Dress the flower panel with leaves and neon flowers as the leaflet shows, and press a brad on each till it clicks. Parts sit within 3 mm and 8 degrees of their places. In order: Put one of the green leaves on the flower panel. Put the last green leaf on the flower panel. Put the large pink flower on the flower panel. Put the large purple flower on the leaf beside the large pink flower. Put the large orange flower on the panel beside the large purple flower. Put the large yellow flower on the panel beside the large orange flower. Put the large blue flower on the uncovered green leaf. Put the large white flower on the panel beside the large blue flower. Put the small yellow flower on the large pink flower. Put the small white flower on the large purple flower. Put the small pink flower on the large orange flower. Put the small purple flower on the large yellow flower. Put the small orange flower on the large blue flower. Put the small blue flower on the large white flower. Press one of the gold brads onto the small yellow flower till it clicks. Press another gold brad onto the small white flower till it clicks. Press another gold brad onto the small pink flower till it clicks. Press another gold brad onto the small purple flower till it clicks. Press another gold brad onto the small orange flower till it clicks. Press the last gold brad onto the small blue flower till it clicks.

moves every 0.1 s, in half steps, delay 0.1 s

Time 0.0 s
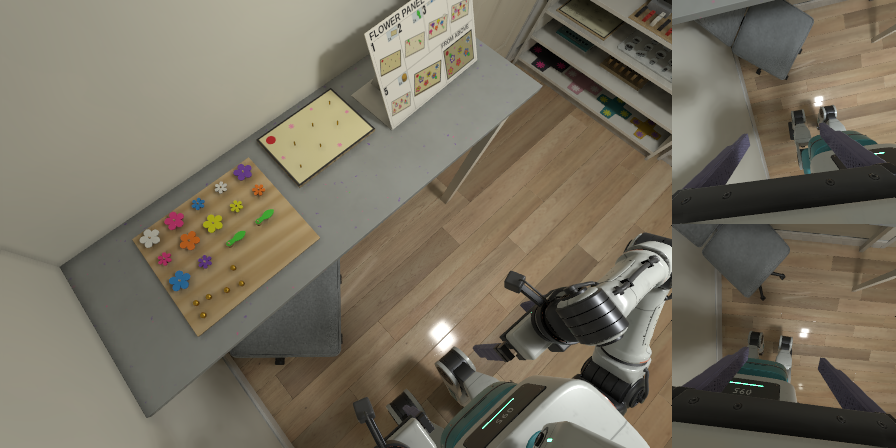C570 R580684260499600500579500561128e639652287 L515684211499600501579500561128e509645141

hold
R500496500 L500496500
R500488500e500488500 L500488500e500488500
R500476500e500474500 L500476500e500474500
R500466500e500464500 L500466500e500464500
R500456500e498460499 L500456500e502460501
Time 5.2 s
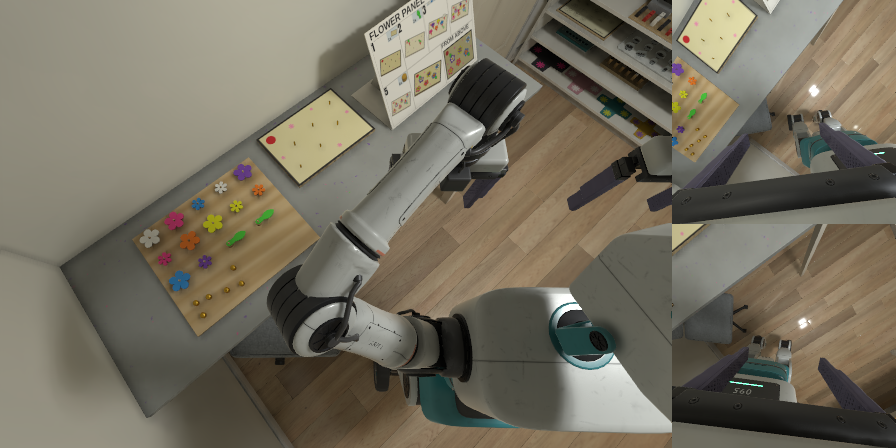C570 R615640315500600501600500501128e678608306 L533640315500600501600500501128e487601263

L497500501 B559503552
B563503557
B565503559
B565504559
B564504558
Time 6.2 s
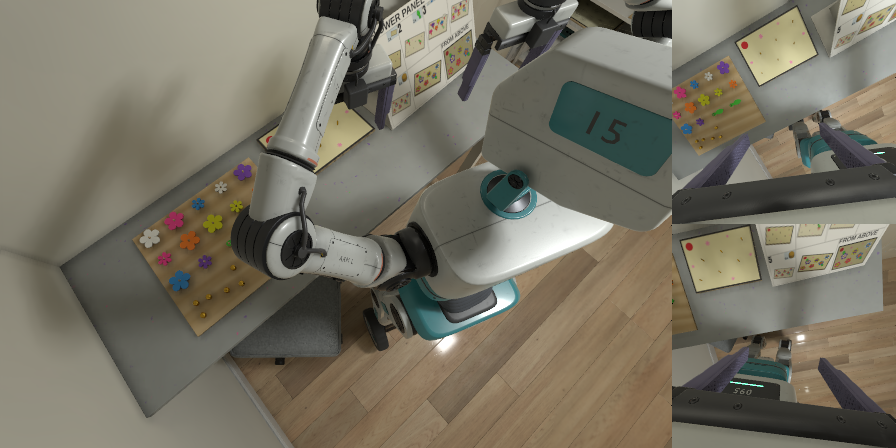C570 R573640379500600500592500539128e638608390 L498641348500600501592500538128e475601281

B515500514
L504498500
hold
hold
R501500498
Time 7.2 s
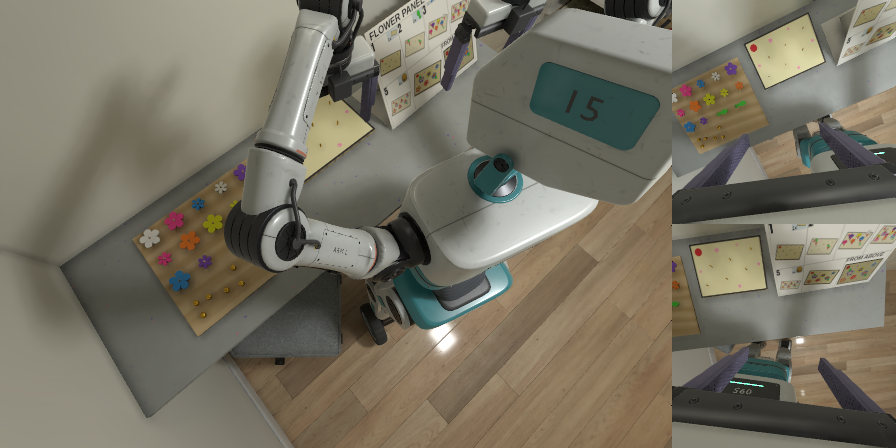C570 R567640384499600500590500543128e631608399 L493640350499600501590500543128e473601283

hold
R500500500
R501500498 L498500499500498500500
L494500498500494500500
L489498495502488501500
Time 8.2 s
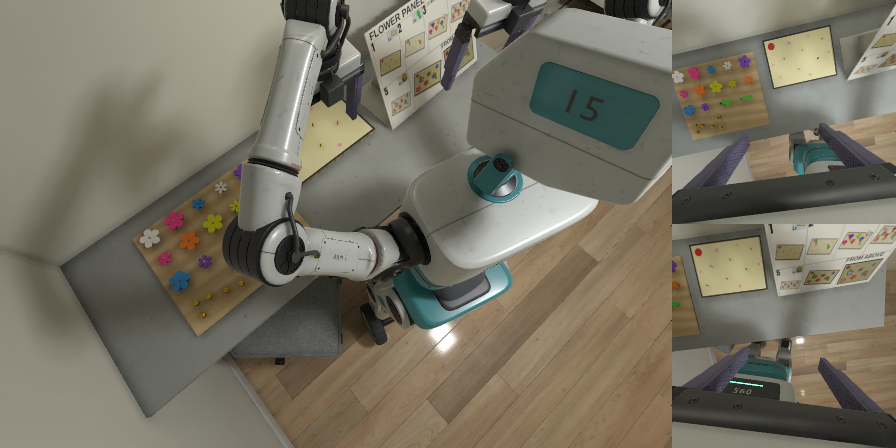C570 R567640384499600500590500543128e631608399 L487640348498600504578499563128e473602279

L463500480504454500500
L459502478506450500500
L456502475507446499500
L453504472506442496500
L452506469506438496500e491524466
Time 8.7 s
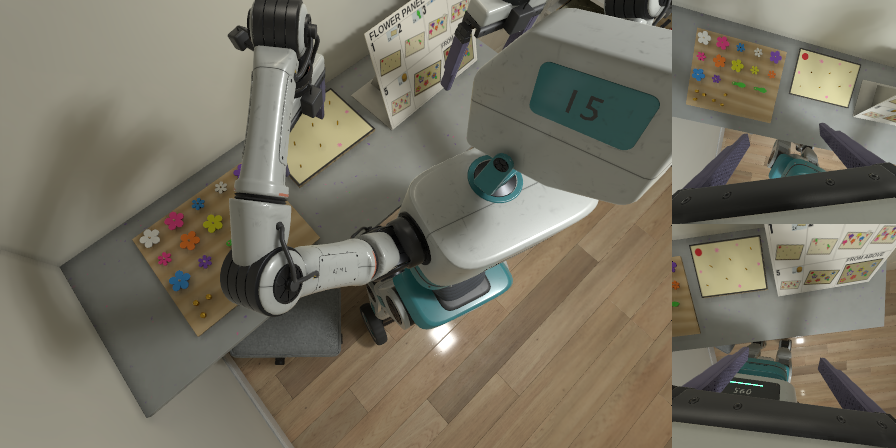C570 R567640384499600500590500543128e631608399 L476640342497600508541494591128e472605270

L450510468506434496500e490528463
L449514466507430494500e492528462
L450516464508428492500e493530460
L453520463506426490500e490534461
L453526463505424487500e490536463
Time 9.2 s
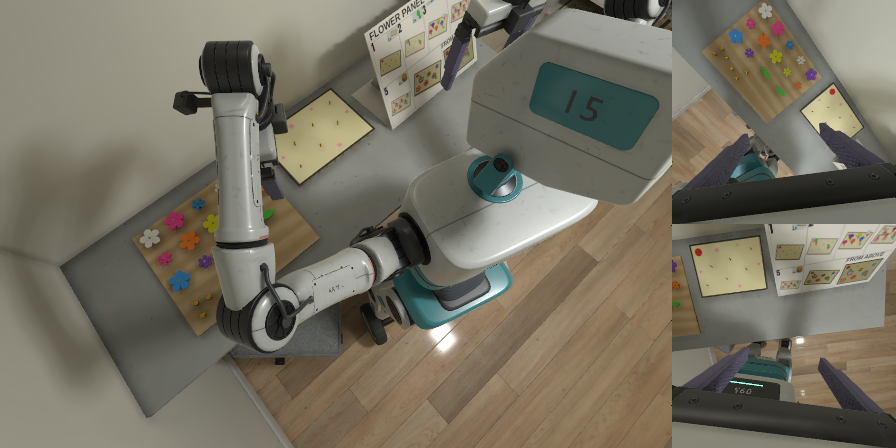C570 R567640384499600500590500543128e631608399 L463644333497599513476487596128e470613260

L455530464505422487500e491538464
L458534465504422484500e490542468
L459538468503422482500e488544471
L462544471501422481500e487544475
L468548473500422480500e486546477
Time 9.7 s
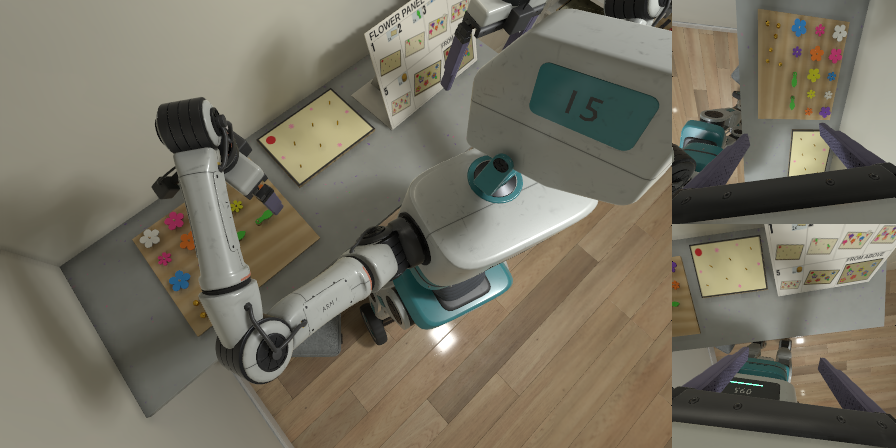C570 R567640384499600500590500543128e631608399 L449654323503598517412494547128e466627249

L470550479497424481500e484548482
L473552482497424481500e481550488
L477554488496426479500e482548490
L481554494494428478500e480548496
L486554498491428479500e478550501
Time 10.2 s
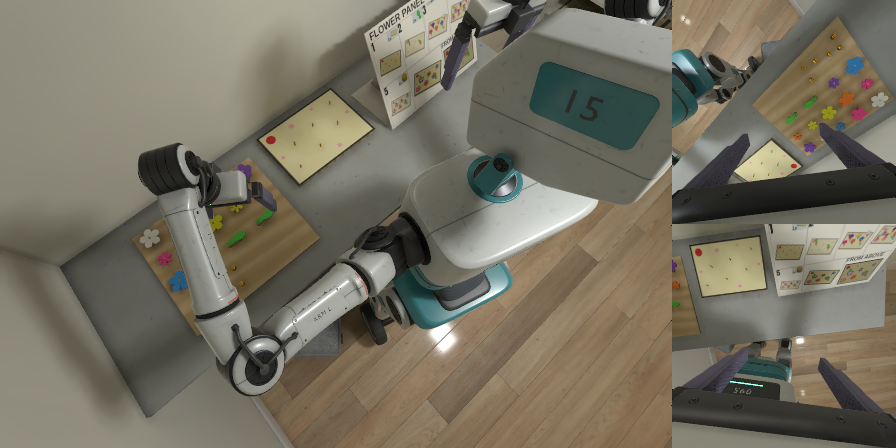C570 R567640384499600500590500543128e631608399 L442669319510598519403514479128e461641245

L490554504491430481500e478548506
L494552508490434483500e479544509
L496550514487436484500e480538511
L497548516487438486500e477538519
L500546520486440487500e479536519
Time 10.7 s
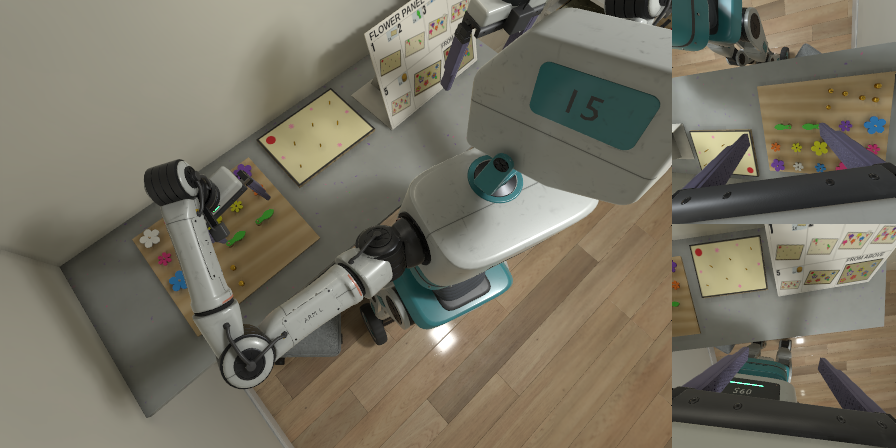C570 R567640384499600500590500543128e631608399 L441682321515597517434522429128e456650247

L501540522488442488500e480530522
L503538523487444490500e478528526
L503534525486448492500e477526529
L504532526484450496500e479520528
L505528524486452498500e482514527
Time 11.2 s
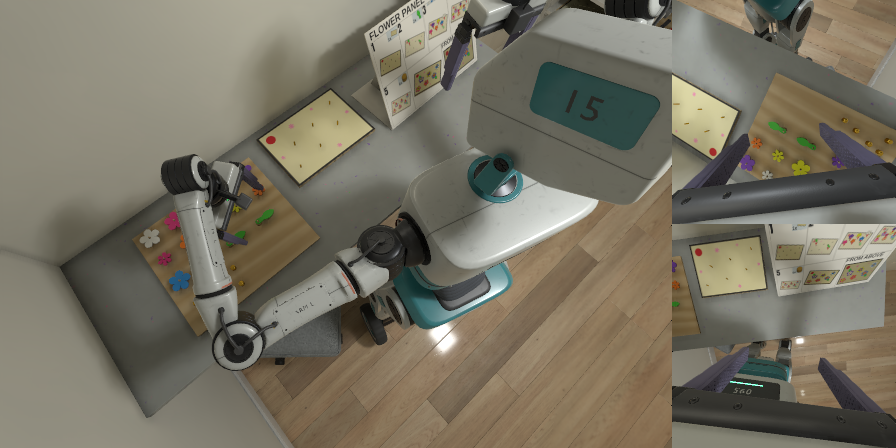C570 R567640384499600500590500543128e631608399 L441693327516598512481515403128e450659253

L505524524487454499500e483512525
L505520524489456500500e483510525
L503518523490458502500e487506525
L502516520490460502500e489504521
L505514519492464503500e490502524
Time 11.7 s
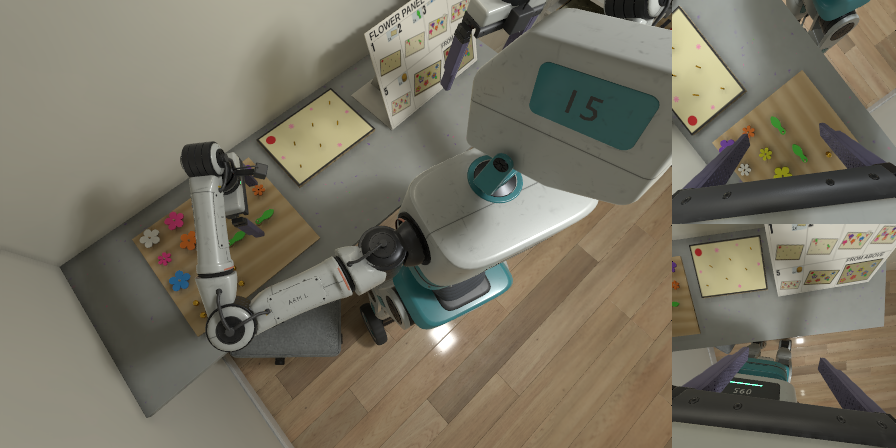C570 R567640384499600500590500543128e631608399 L443699334511599506526503404128e446662262

L504510517491466505500
L502508516493470506500
L500506515495472507500
L501506513496474505500
L500504511496478505500e496496516
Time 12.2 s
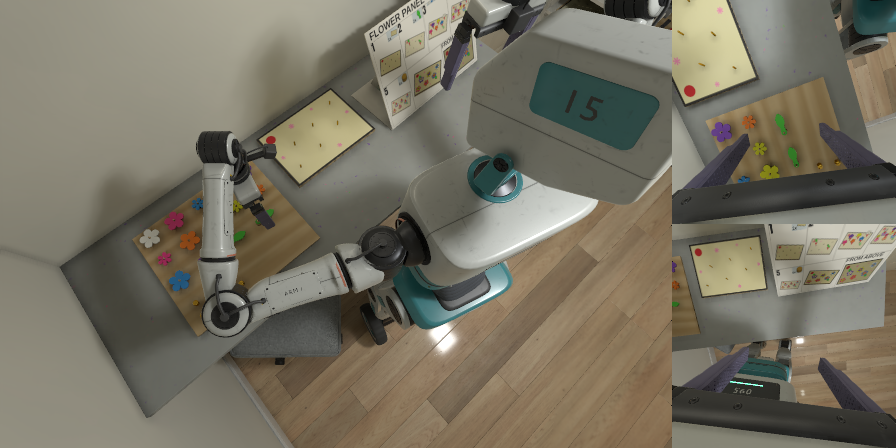C570 R567640384499600500590500543128e631608399 L443701338505600503551500414128e444663267

L501504509496482505500e496496514
Re502500501 L501502509498484504500e497492507
L500502506498488504500
L500500504498492504500
L501502503499494502500
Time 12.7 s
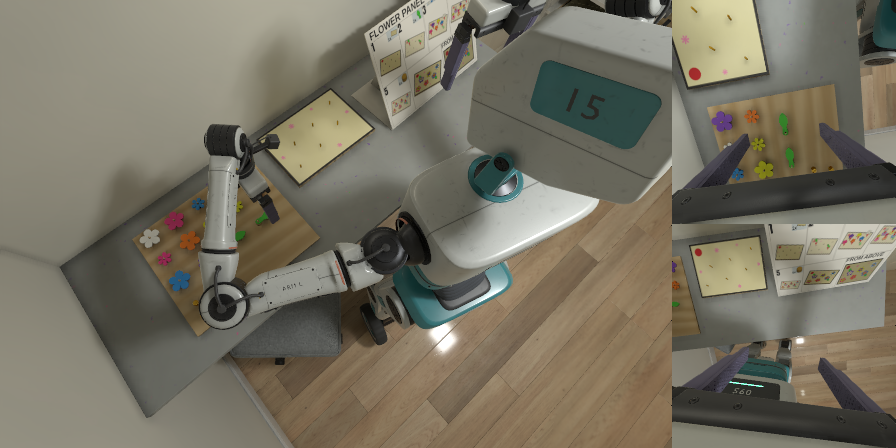C570 R567640384499600500590500543128e631608399 L444702340501600500564500423128e442661271

hold
hold
L500524500500500500460
L499548502500498500460
L497568501500496500460
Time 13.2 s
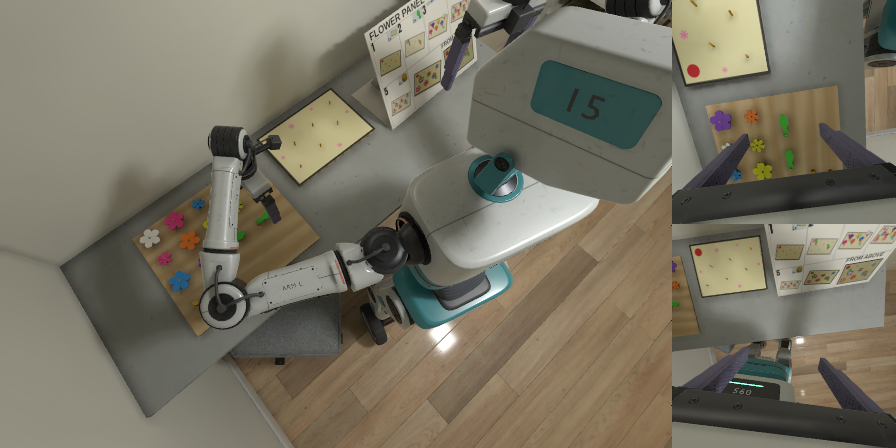C570 R567640384499600500590500543128e631608399 L444707341500600501565500424128e443662269

L499574502
L499560502
L499540502500498500460
L500520500500498500460
L500506500500500500464
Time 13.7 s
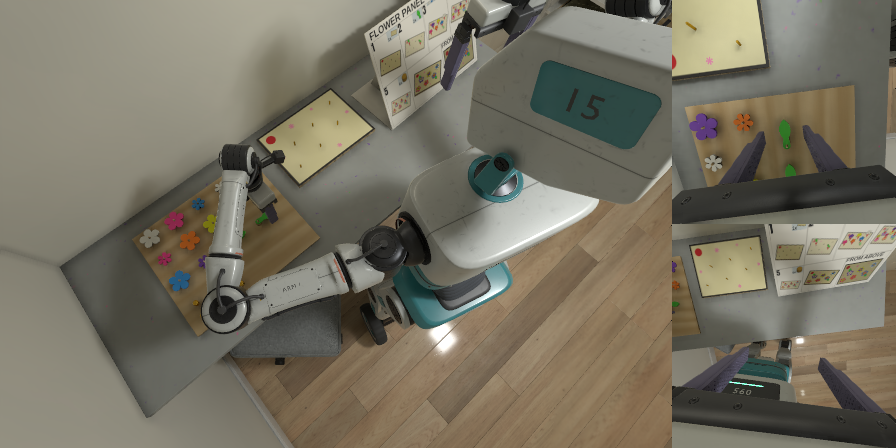C570 R567640384499600500590500543128e631608399 L443720341500600500567500426058e444663267

hold
hold
hold
L501512498502502501500
L502524496500504500500
L502526496
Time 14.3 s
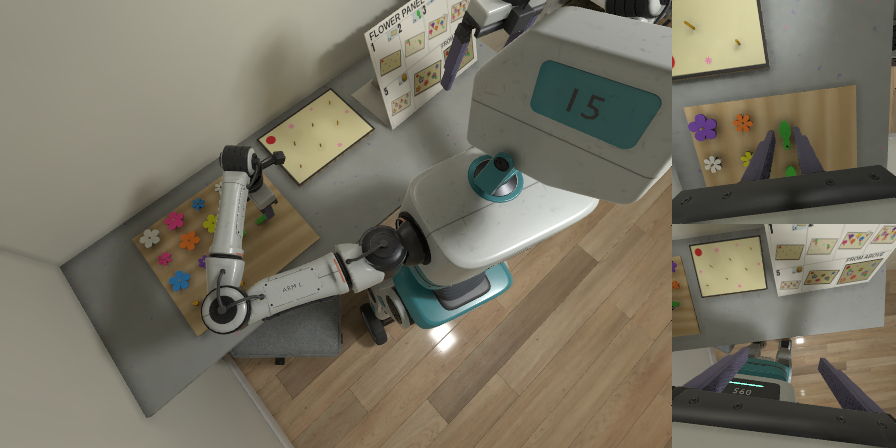C570 R567640384499600500590500543128e631608399 L443722341500600501566500425033e444663267

L500518500
L500510500
L500504500
L500502500
hold
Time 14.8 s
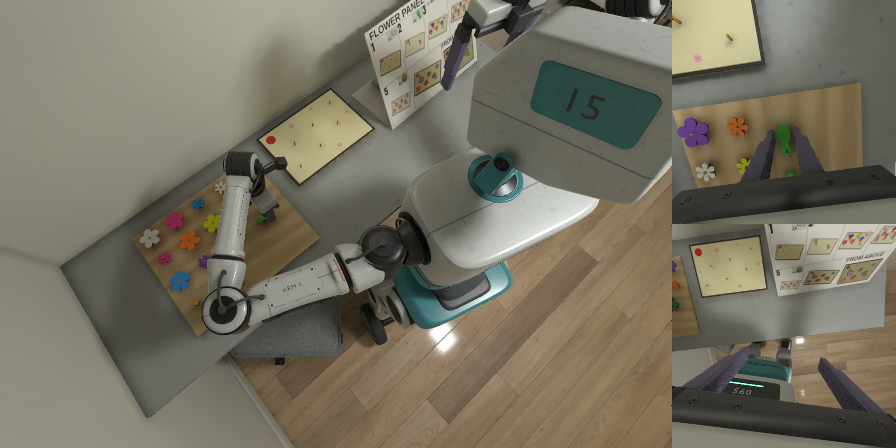C570 R567640384499600500590500543128e631608399 L443726341500600500565500424033e444664266

L500500500500500500480
L500500500
hold
hold
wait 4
L500480500
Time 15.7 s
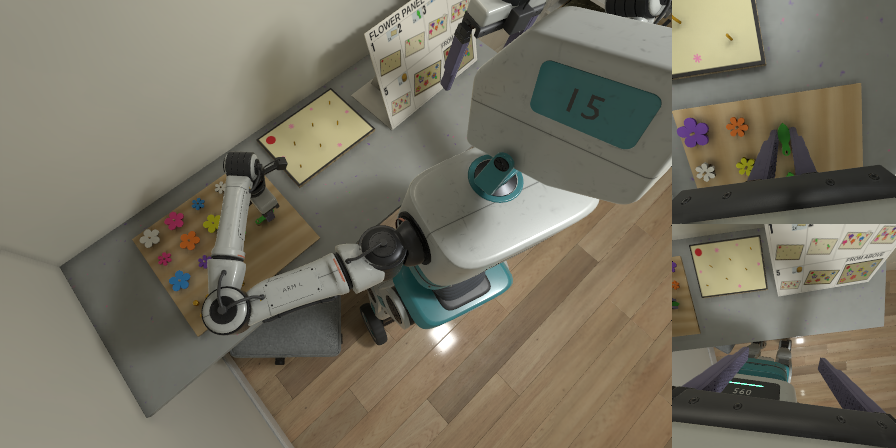C570 R567640384499600500590500543128e631608399 L443726341500600500565500424022e444664266

L500464500502504501500
L499468502502516501500
L500480504500530500500
L501486509498536499500
L503486514500536500500
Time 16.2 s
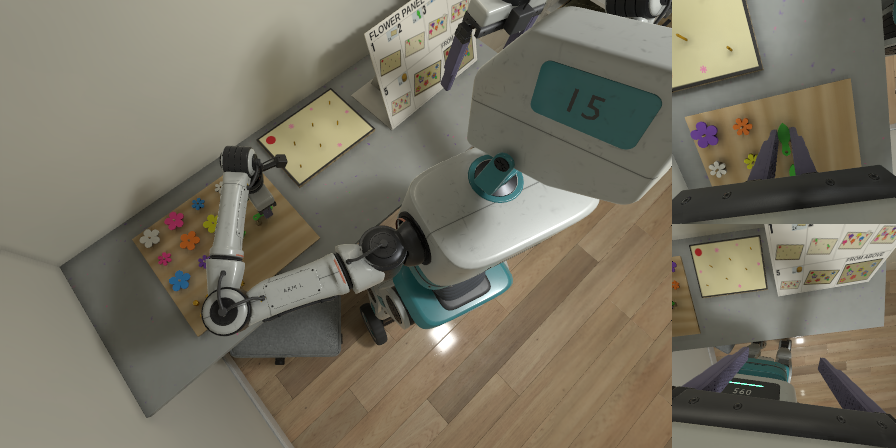C570 R567640384499600500590500543128e631608399 L443720341500600501556501417022e444663267

L504488517500536500500
L503492519500538500500
L502494520500538500500
L503496519500536500500
L503498519502536501500
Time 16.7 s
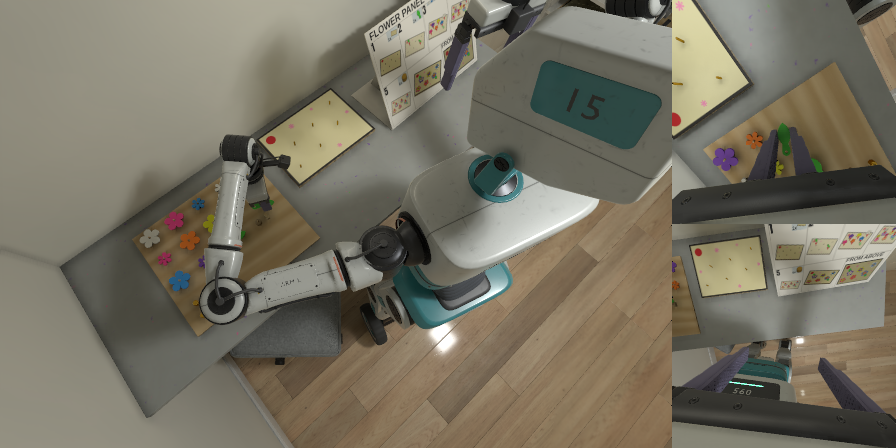C570 R567640384499600500590500543128e631608399 L444717346501600500520500402022e442663273

L501498518502536501500
L500498520500536500500
L502498520500538500500
L504498521500538500500
Re500500500 L504498521500536500500e496494520
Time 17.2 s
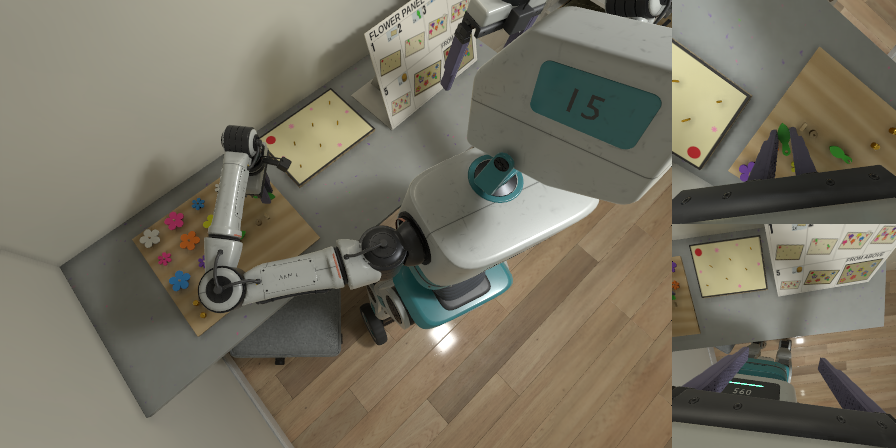C570 R567640384499600500590500543128e631608399 L445716351501600500485501401022e440664279

L503500519500536500500
L503500519502536501500
L502500520500536500500
L504500521500536500500
L504500521500536500500
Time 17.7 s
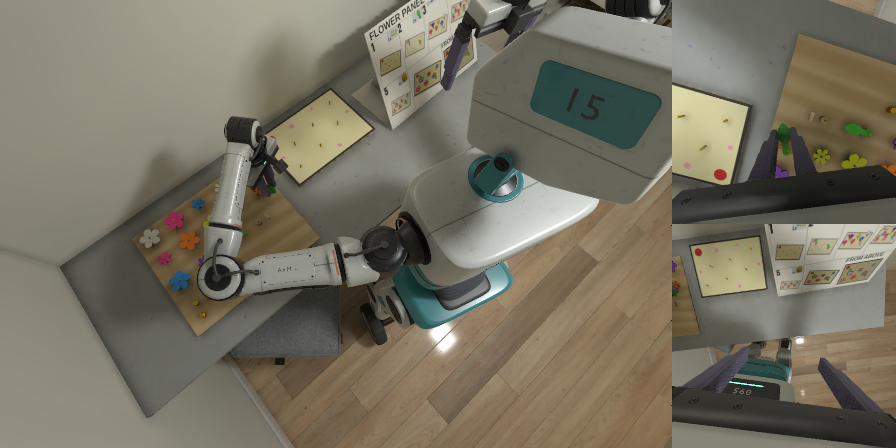C570 R567640384499600500590500543128e631608399 L445716356501600500456501410022e439663283

L502500520502538501500
L503500519502538501500
L503500519500536500500
L502500520499536502500
L502500520500536500500
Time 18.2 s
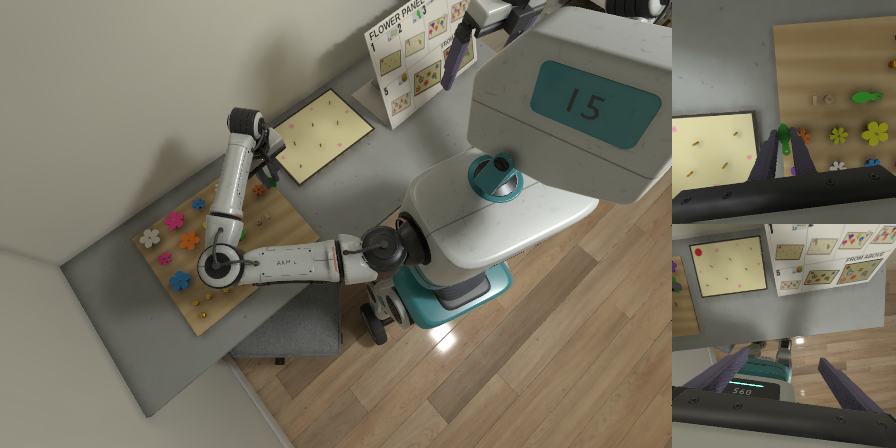C570 R567640384499600500590500543128e631608399 L446716362501600500427501431022e439664288

L504500521500536500500
L505500519500536500500
L503500519502536501500
L502500520502538501500
L502500520500538500500
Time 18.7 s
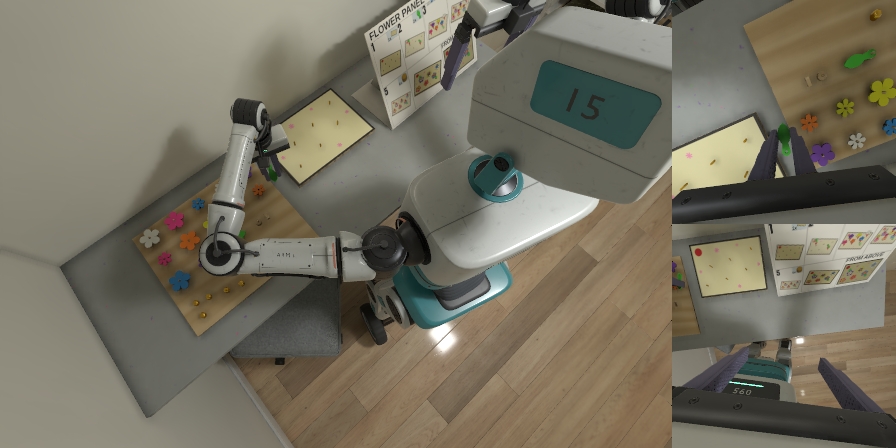C570 R567640384499600500590500543128e631608399 L447716368500600500407500464022e439664295

L502500520500536500500e499496519
L504500521500536500500e500494522
L502500520500536500500e500498522
L503500519500536500500e500500520
L503500519502536501500e501500518
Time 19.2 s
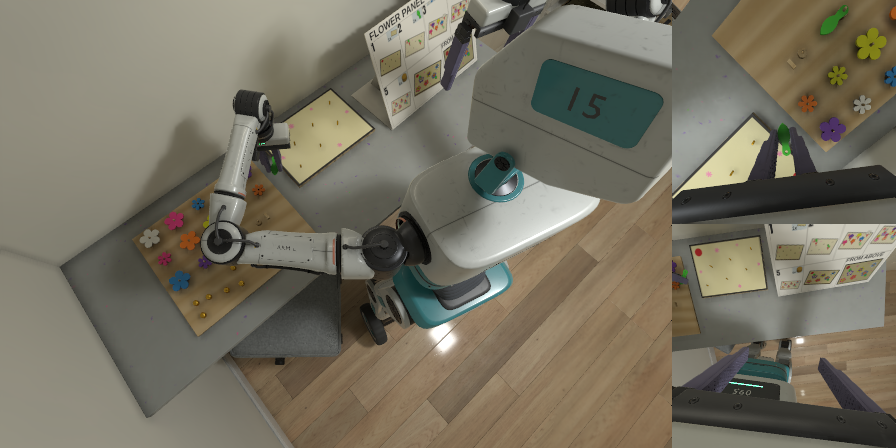C570 R567640384499600500590500543128e631607399 L448716373501600499400500495022e439663300

L502498520502538501500e503500519
L502500520500538500500e501500522
L502500520500536500500e502498520
L503500519500536500500e503498519
L503500519500536500500e502500520
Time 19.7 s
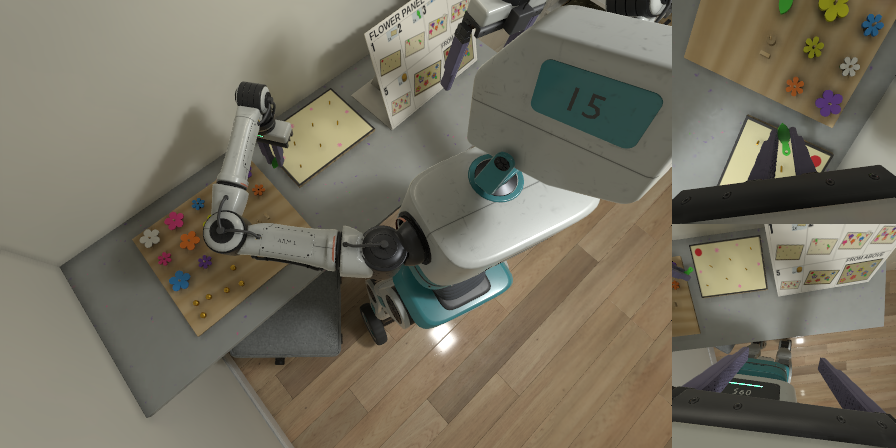C570 R567640384499600500590500543128e631607399 L449716379500600499405500530022e439663305

L504500521500536500500e504500521
L502500520502536501500e503500519
L502500520502536501500e503500519
L503500519500536500500e504500521
L505500519500538500500e504498521
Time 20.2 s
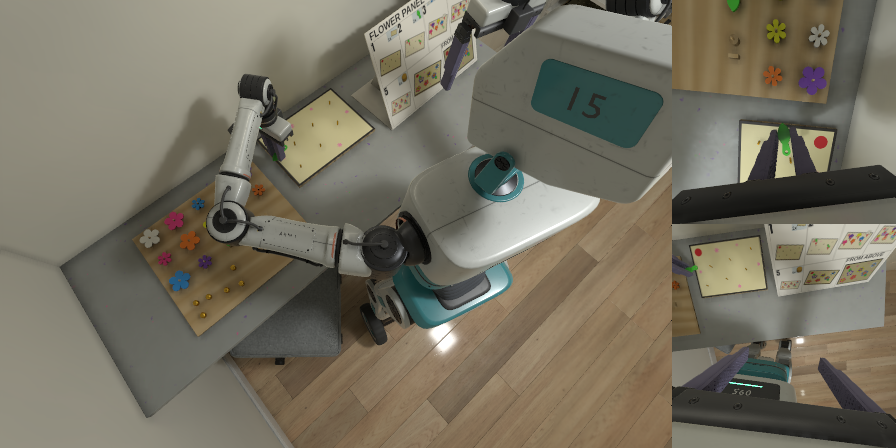C570 R567640384499600500590500543128e631607400 L450716385500600500422500563022e441663312

L505500519499538502500e507496518
L503500519501534503500
L502500512502520501500
hold
hold
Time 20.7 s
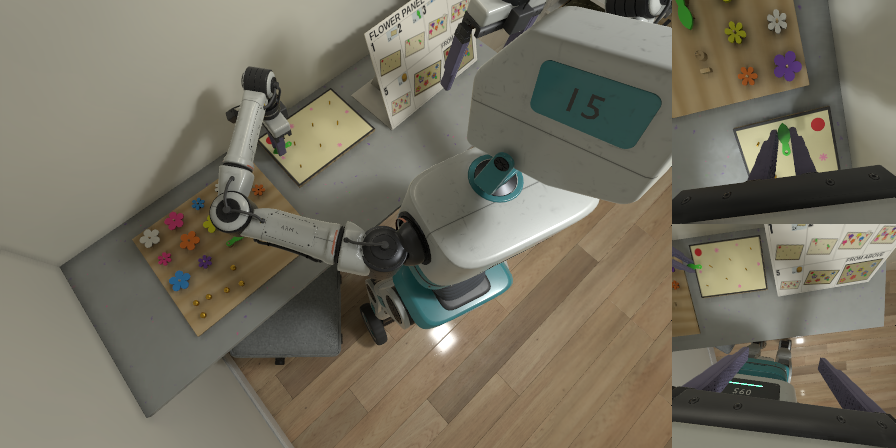C570 R567640384499600500590500543128e631608399 L451716389499600500442499582022e442663315

L500500500498500499500
hold
L500500500500500500500
hold
L499500502500502500500
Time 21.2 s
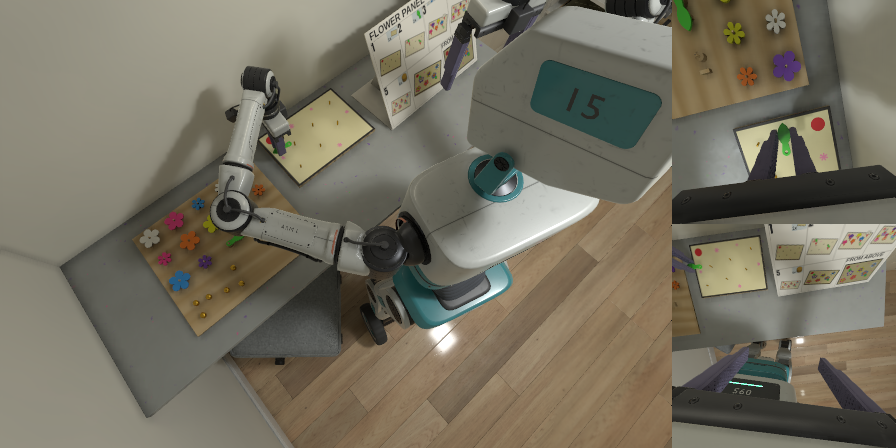C570 R567640384499600500590500543128e631608399 L451716389499600500442500582022e442663315

L501500509500516500500
L502500516500530500500
L502500520500536500500
L502502520500536500500
L504502521502536501500
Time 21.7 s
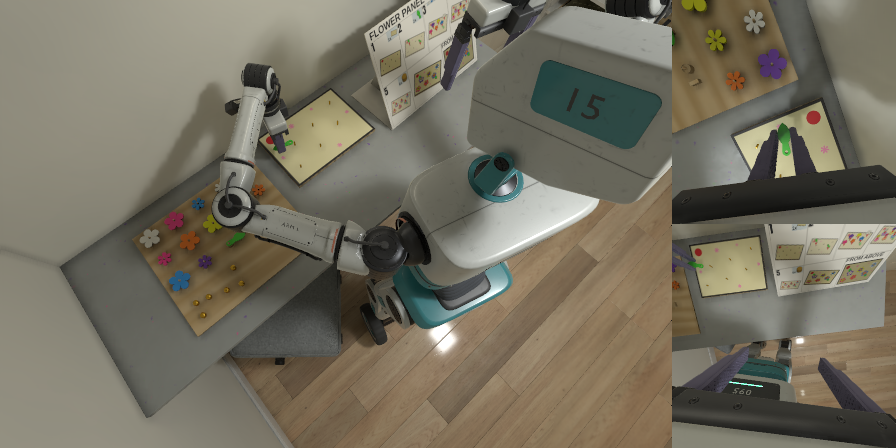C570 R567640384499600500590500543128e631608399 L451716392500600500459500591022e442663318

L502502520502538501500
L502500520500538500500
L503502519500536500500
L503502519499536502500
L503504519499536502500
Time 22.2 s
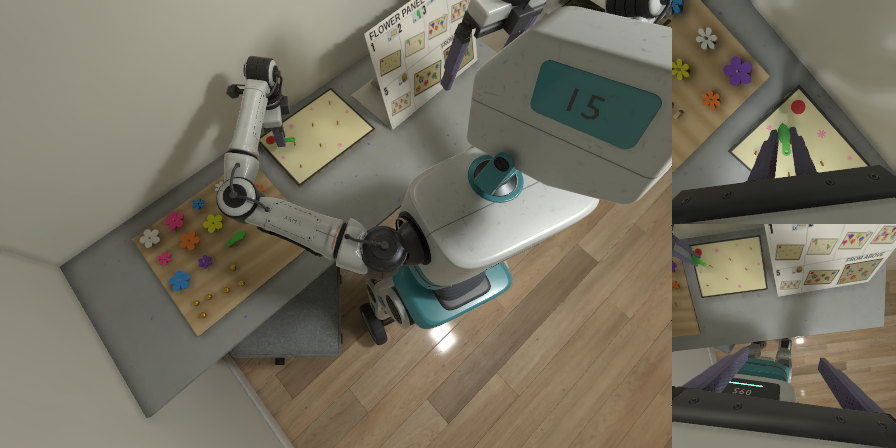C570 R567640384499600500590500543128e631608399 L452717397500600500493500600022e444663323

L502504520500536500500
L503504519500538500500
L502506516502536501500
L502508512502534501500
L501508507500526500500
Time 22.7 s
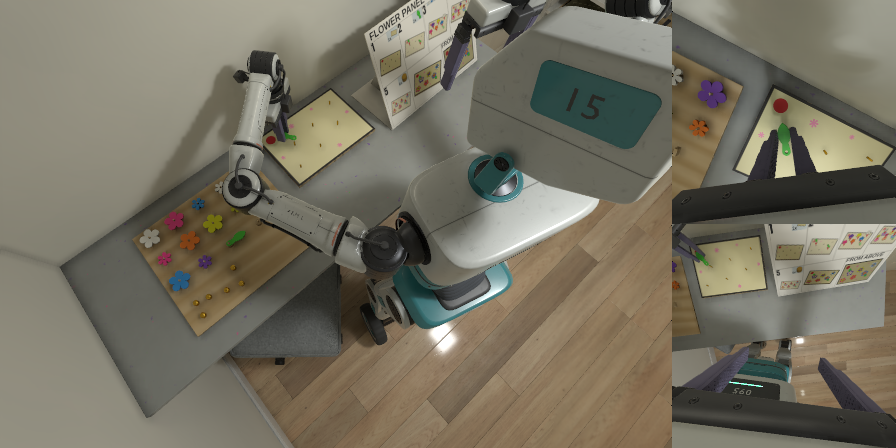C570 R567640384499600500590500543128e631608399 L453718403499600501530500595022e447663328

L500506504500518500500
L499506502
L500508500500502500500
hold
hold
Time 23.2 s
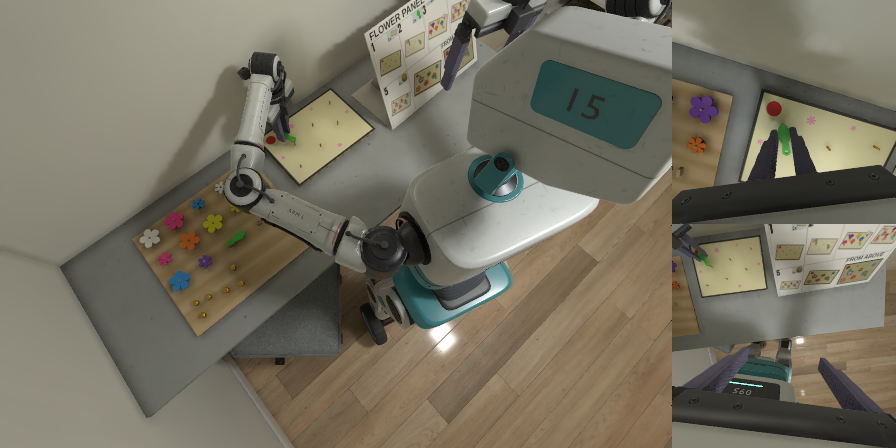C570 R567640384499600500590500543128e631608399 L453720403499600501541500591022e447664329

hold
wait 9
L499504502
L497506501
L497508501
L500506500
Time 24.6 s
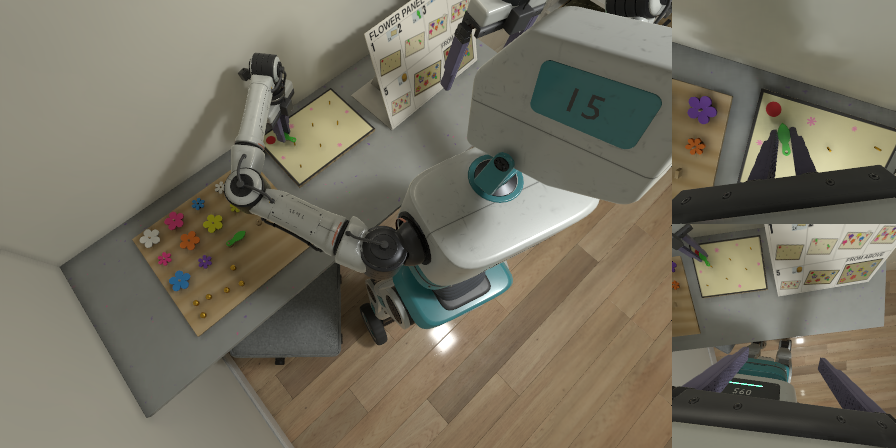C570 R567640384499600500590500543128e631608399 L453721403499600500541500591022e447664329

L500506500
L500508500
L500508500
L500508500
L500506500
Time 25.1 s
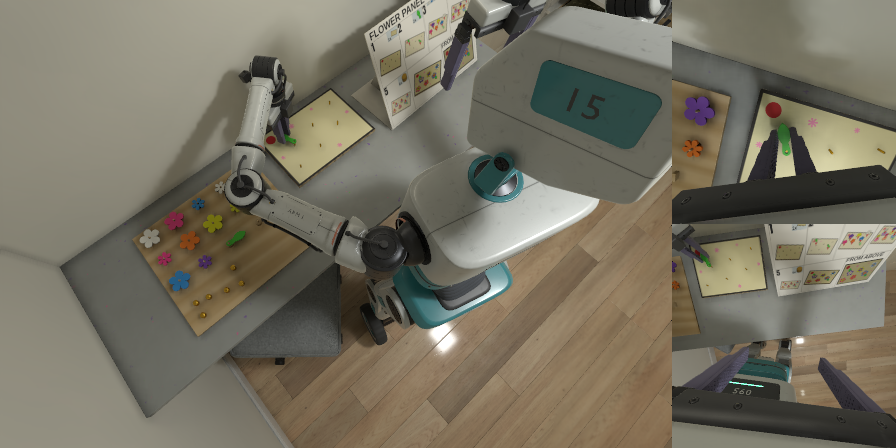C570 R567640384499600500590500543128e631608399 L453723403499600500541500591022e447665329

L500506500
hold
hold
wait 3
L500508500
L500516500
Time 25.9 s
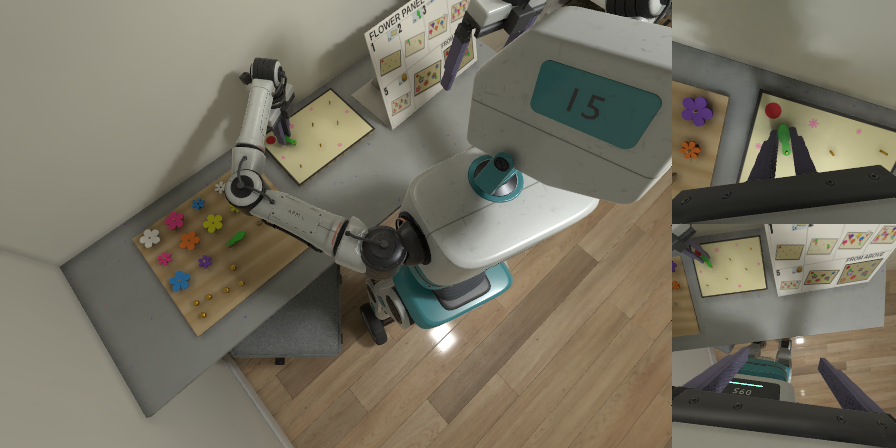C570 R567640384499600500590500543128e631608399 L453724403499600501541500591022e447665329

L500516500
L500512500500500500515
L500506500500500500512
hold
hold
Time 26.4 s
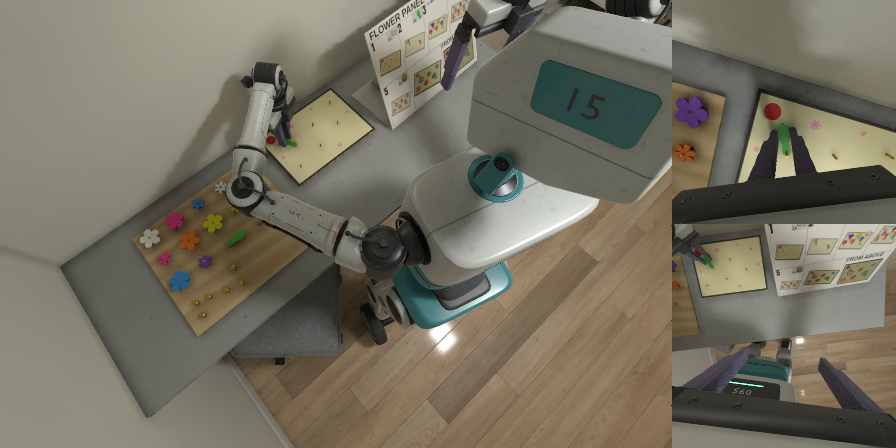C570 R567640384499600500590500543128e631608399 L453727403499600500541500591022e447667329

hold
hold
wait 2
L500480500
L500462496500498500500
L492454477500486500500
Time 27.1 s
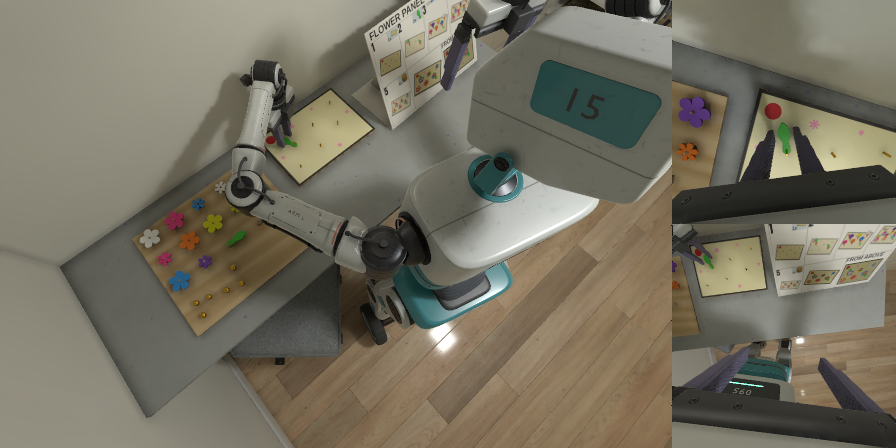C570 R567640384499600500590500543128e631608399 L453724403499600501541500591034e447666329

L483458452498472499500
L474472428498466499500
L467488413500464500500
L466496405500464500500
L467500404499464497500
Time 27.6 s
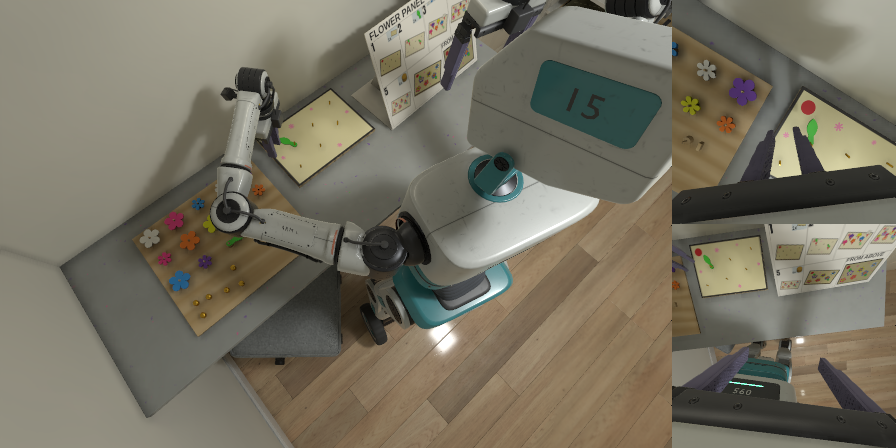C570 R567640384499600500590500543128e631608399 L445716384499600501511500599034e440664310

L467502404499464497500
L467502404498464499500
L467500404498464499500
L467500404498466499500
L467500404498466499500
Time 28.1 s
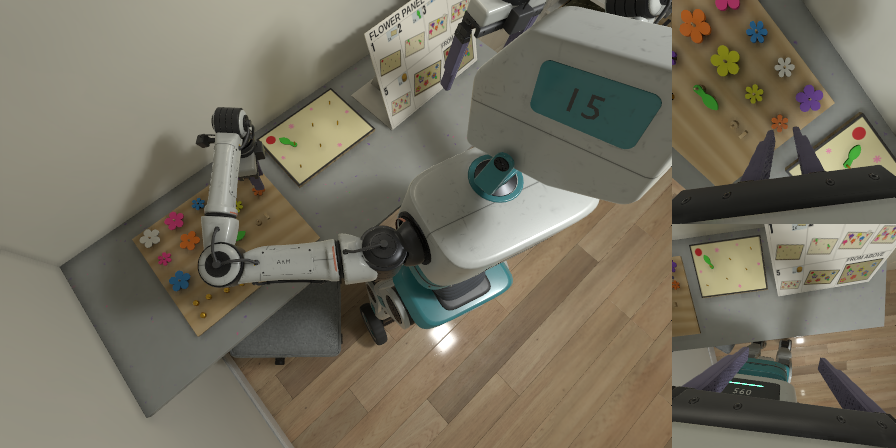C570 R567640384499600500590500543128e631608399 L437717360499600500480499598034e439664288

L467500404498464499500
L467500404498464499500
L466500405498464499500
L469506413500466500500
L476512427500468500500
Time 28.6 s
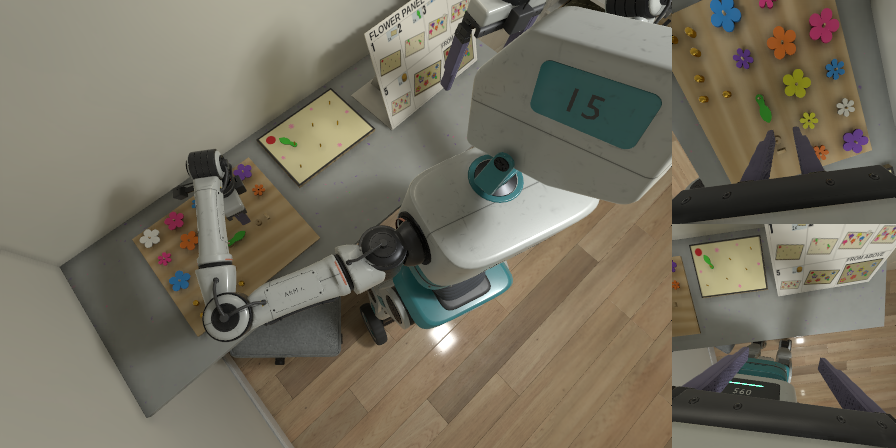C570 R567640384499600500590500543128e631608399 L427717332499600500446499584034e447662260

L483516452498474499500
L491518475498482499500e508504482
L496514490e503508493
hold
hold
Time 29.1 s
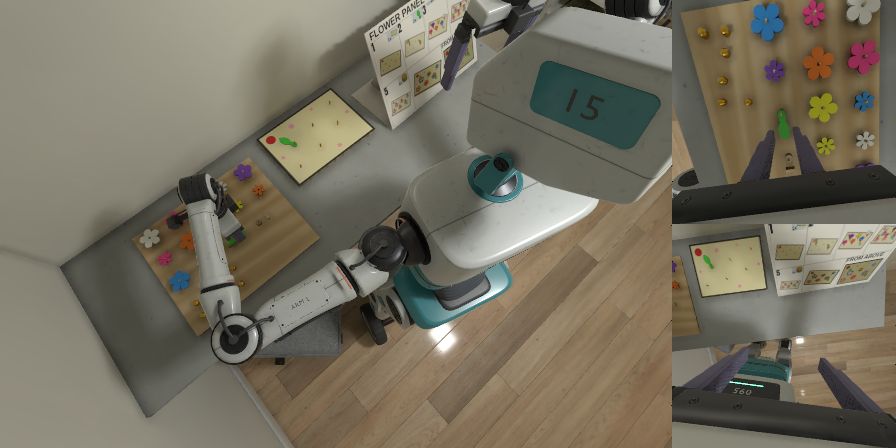C570 R567640384500600500590500543128e631608399 L425720325500600500435500576034e450663254

hold
hold
L498514499
L499528497
L499528497
L500518500
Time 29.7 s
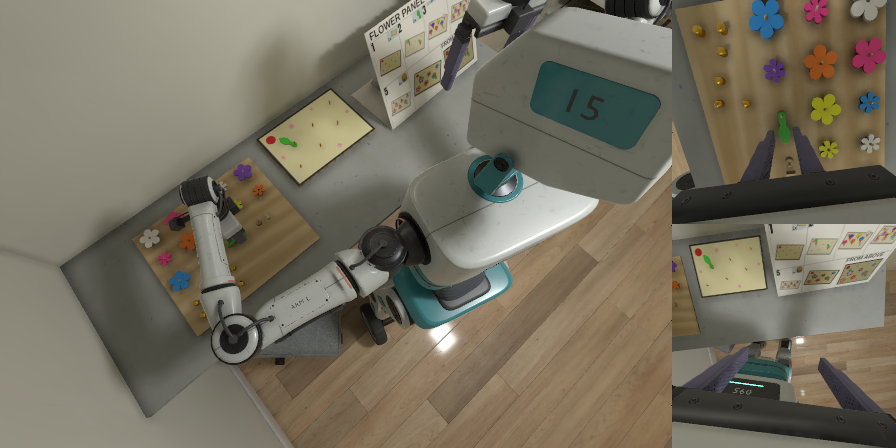C570 R567640384499600500590500543128e631608399 L424724325500600499435501576034e450663254

L499510502
L500506500
hold
hold
L500500500500500500479
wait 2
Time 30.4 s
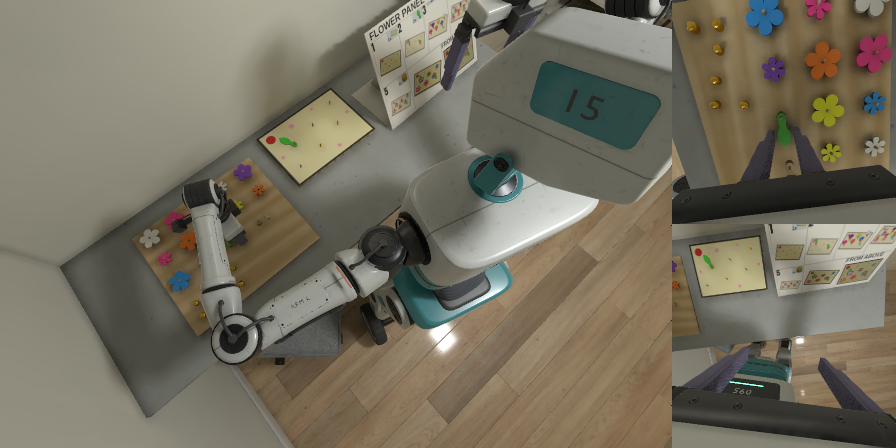C570 R567640384499600500590500543128e631608399 L424726325500600499435500576034e450663254

hold
hold
hold
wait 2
L500480500
L503460503500502500500
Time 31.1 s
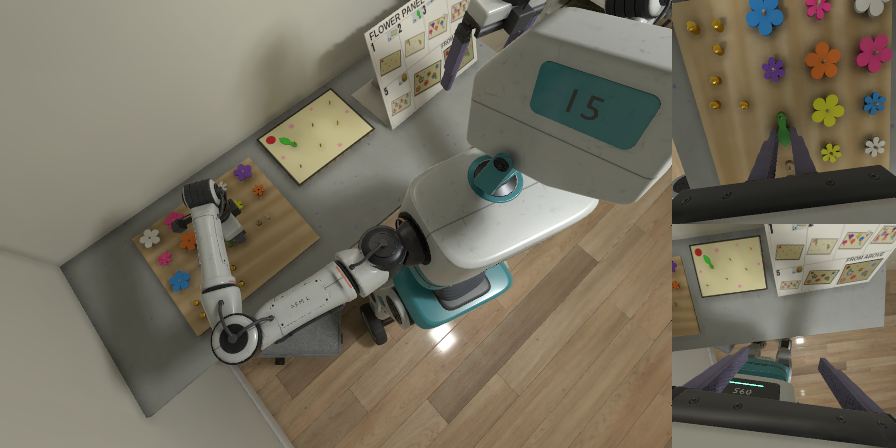C570 R567640384499600500590500543128e631608399 L424725325500600500435500576022e450663254

L520456519500508500500
L543464538500516500500
L564478553499520502500
L578492563500520500500
L584498564499520497500
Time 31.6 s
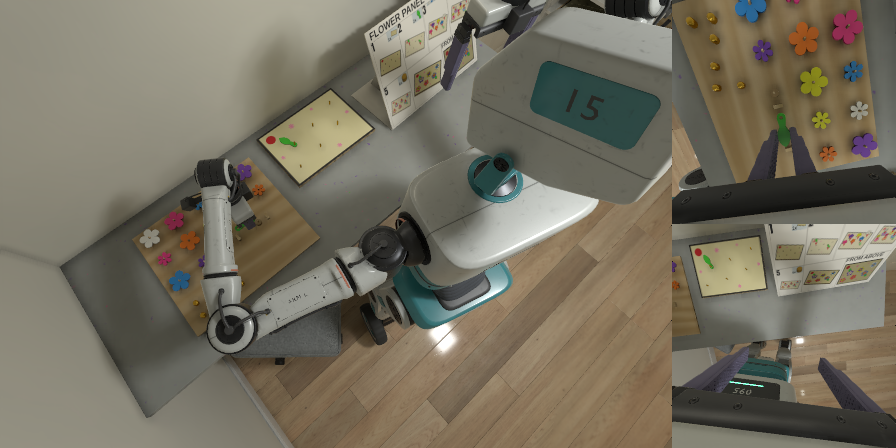C570 R567640384500600500590500543128e631608399 L435717334498600500445500583022e447663259

L587498562501520498500
L586500564500520500500
L582502567501520498500e477498581
Re503496503 L578502572501520498500e480496589
L575502575501520498500e486498596
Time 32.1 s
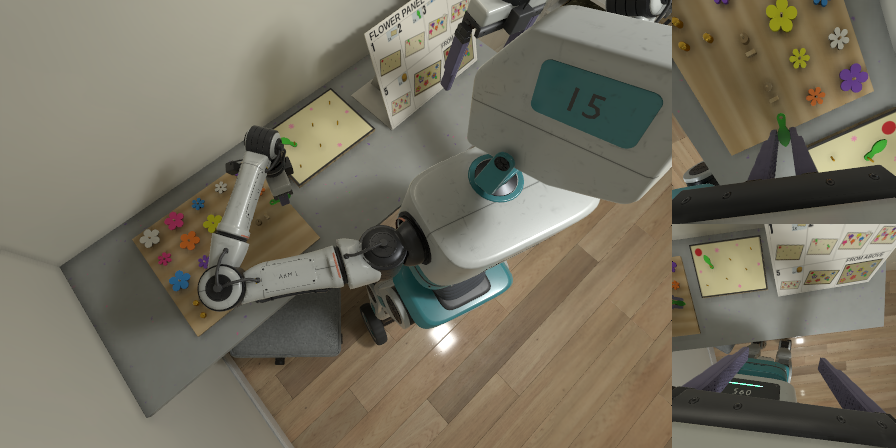C570 R567640384499600500590500543128e631607399 L458717352499600499462500592022e441663277

L571500578501520498500e492502603
Re500502500 L568498581501520498500e501498607
L565498584502520501500
L561498587502520501500
L556500589503520499500
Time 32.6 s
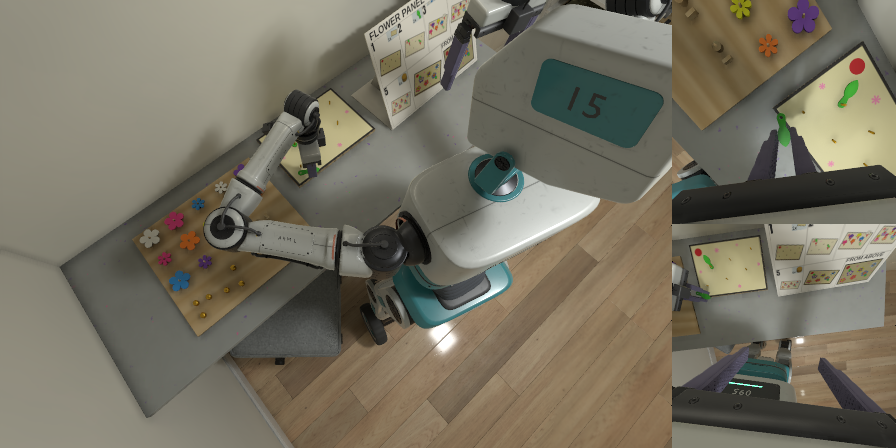C570 R567640384500600500590500543128e631607400 L477717373499600499480501598022e440663307

L551502591503520499500
L547502594502520501500
L548500596502520501500
L548500596503520499500
L547502594503520499500
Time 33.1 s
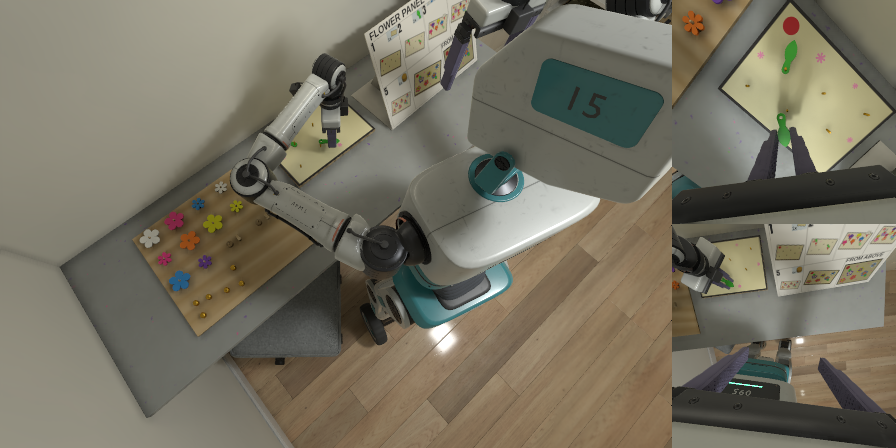C570 R567640384500600500590500543128e631607400 L491717399499600499499501600022e450663334

L543506583502520501500
L538508570502518501500
L527512548504514502500
L516516529504510500500
L505514513
